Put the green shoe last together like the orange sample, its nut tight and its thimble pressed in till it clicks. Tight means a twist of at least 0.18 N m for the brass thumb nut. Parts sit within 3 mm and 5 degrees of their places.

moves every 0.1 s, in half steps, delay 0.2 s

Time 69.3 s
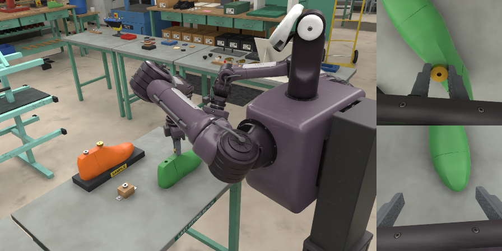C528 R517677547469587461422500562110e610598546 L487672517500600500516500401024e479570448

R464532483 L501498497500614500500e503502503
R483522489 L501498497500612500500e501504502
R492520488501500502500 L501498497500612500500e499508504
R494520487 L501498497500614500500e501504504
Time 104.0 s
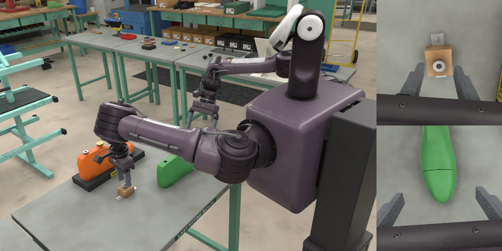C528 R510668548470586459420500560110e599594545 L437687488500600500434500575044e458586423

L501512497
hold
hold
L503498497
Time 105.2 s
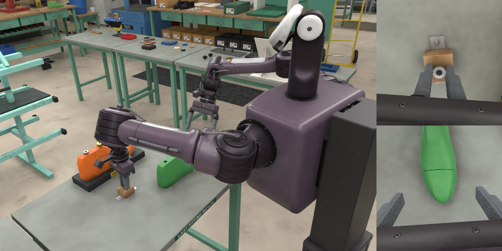C528 R510668548470586459420500560110e599594545 L437691488500600500434500575019e458590423

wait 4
L501484497
L501466497
L504440499
L508420499
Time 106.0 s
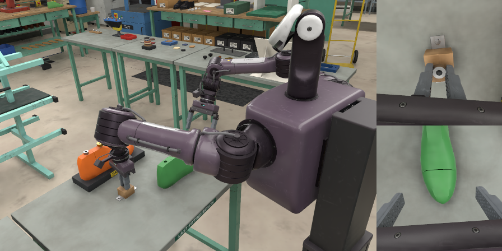C528 R509668548470586459420500560110e599594545 L437690488500600500434500575018e458589423

L525412506
L545412514
L570412525e520452514
L589414531500500500500e529438524
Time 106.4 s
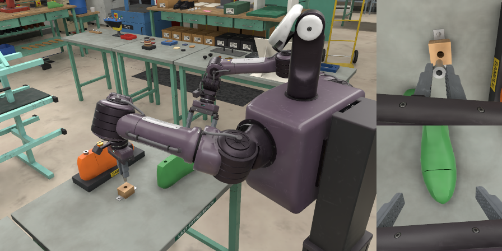C528 R509668548470586459420500560110e599594545 L438677488500600500434500575018e458582420

L596430533e534440531
L598454534e532460538
L596500533
L586536530
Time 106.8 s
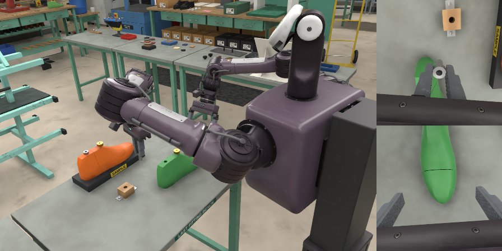C528 R510668548470586459420500560110e599594545 L457656496500600500434499575018e463569422

L563542523
L539530514
L520514504
hold
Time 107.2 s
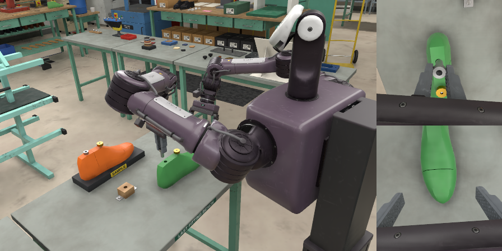C528 R510668548470586459420500560110e599594545 L474660502500600500434500575018e467570431

hold
hold
hold
hold
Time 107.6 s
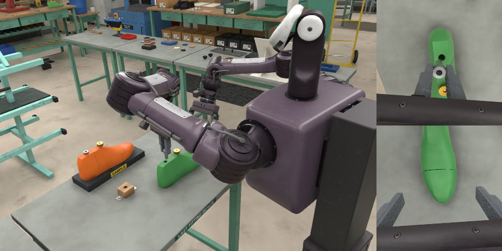C528 R510668548470586459420500560110e599594545 L477663503500600500434500575018e467571432

hold
L499500496
hold
hold
hold
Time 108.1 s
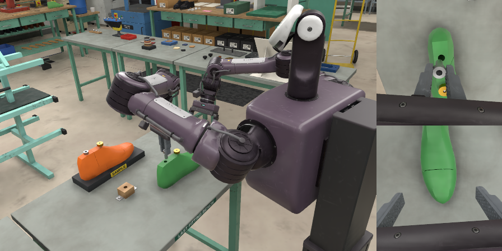C528 R510668548470586459420500560110e599594545 L477663503500600500434500575018e467571432

L501500497
L499502498
L497504499
L496506501
L498506501
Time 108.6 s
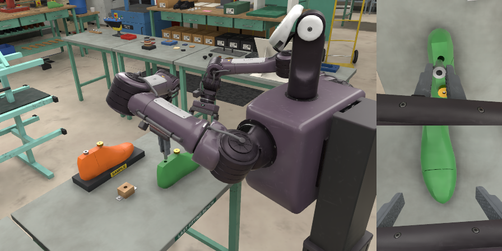C528 R510668548470586459420500560110e599594545 L477663503500600500434500575018e467571432

L499508498
L501508497
L501508497
L501508497
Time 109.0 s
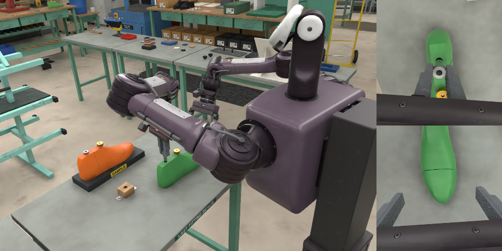C528 R510668548470586459420500560110e599594545 L476665503500600500434500575018e467572432

L501508497
L501508497
L501508497
L499508498
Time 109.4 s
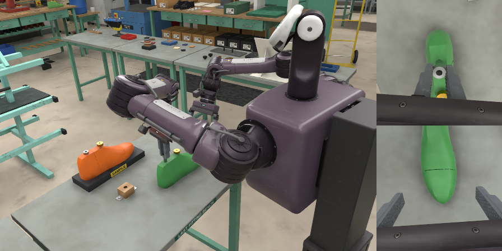C528 R510668548470586459420500560110e599594545 L476667503500600500434500575018e466573433

L499508498
L501508497
L501508497
L501508497
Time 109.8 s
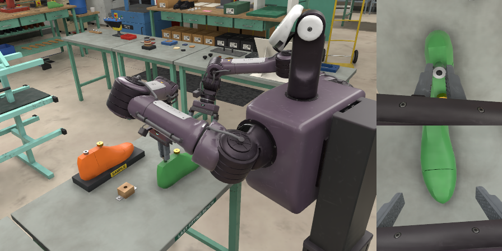C528 R510668548470586459420500560110e599594545 L476670503500600500434500575018e466574433

L501508497
L501510497
L501510497
L501508497
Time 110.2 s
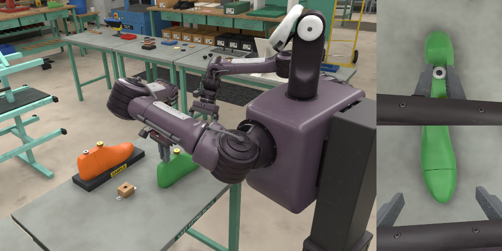C528 R510668548470586459420500560110e599594545 L476672503500600500434500575018e466575434

L501508497
L501506497
hold
hold
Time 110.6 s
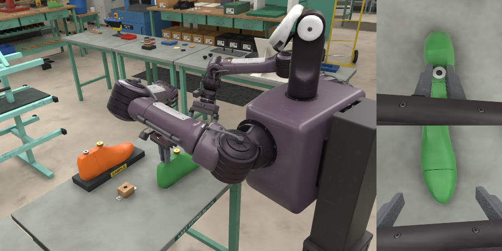C528 R510668548470586459420500560110e599594545 L476673503500600500434500575018e466576434

L499500498
hold
hold
hold
L501498497
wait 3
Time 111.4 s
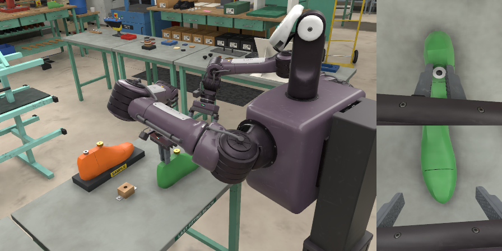C528 R510668548470586459420500560110e599594545 L476673503500600500434500575018e466576434

L501498497500500500532
hold
hold
hold
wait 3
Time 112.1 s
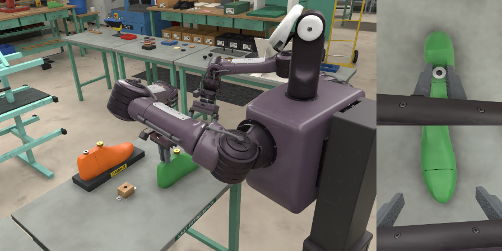C528 R510668548470586459420500560110e599594545 L476673503500600500434500575020e466576434

hold
hold
L501486497
L501466497
L501434497
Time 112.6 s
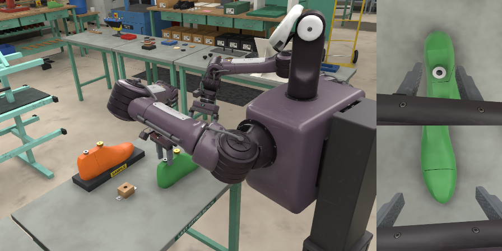C528 R510668548470586459420500560110e599594545 L476673503500600500434500575050e466576434

L501406497
L501404497e525442492
L501426497e527448497
L501454497
